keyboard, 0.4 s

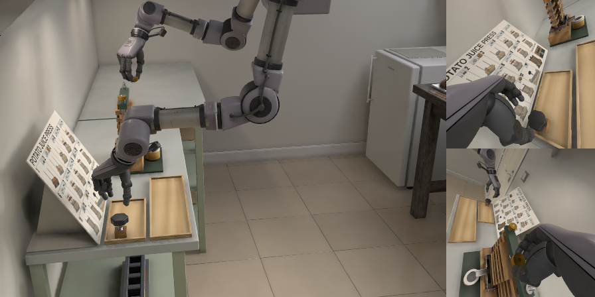R -325 439 1787, 1 100 0, -55 0 -83, 20, tips 15 32 123, 22 68 125, 5 66 125, -12 43 56, -28 40 50. L -298 631 1222, 0 100 0, 80 0 -60, 54, tips 15 -12 124, 24 -81 125, 5 -81 125, -11 -40 66, -27 -38 59. Base. Camera 757, -1 37 93, 100 2 0

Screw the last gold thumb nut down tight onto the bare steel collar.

R> a39 f3 w43 q10 x15 L> x1
